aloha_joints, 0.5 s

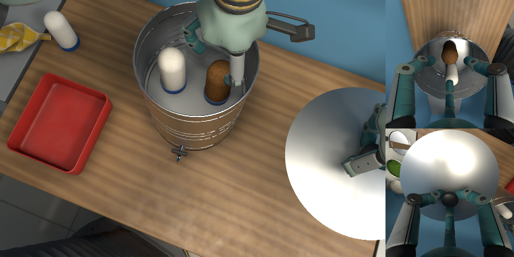R joints 101 37 -88 83 -125 124 94, 560 -232 365, 0 0 -100, 0 100 0, 22, tips 0 -20 146, 17 11 146, -14 9 146. L joints 100 5 -97 58 -114 110 -120, 601 13 318, 0 0 -100, -73 -68 0, 63, tips 0 39 147, 34 -20 147, -34 -20 147. Torso joints 447. Camera 368 -74 797, 21 13 -97, 54 -84 1
[1.740, 0.082, -1.686, 1.005, -1.992, 1.914, -2.098, 0.44, 0.000, 0.039, 0.147, 0.034, -0.020, 0.147, -0.034, -0.020, 0.147, 1.766, 0.639, -1.535, 1.445, -2.188, 2.160, 1.638, 0.15, 0.000, -0.020, 0.146, 0.017, 0.011, 0.146, -0.014, 0.009, 0.146, 0.447]

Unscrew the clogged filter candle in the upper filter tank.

[1.721, 0.081, -1.700, 1.008, -1.989, 1.885, -2.212, 0.42, 0.000, 0.038, 0.147, 0.033, -0.019, 0.147, -0.034, -0.019, 0.147, 1.769, 0.638, -1.535, 1.444, -2.188, 2.163, 1.637, 0.05, -0.002, 0.002, 0.134, -0.010, -0.005, 0.127, 0.012, -0.004, 0.130, 0.447]
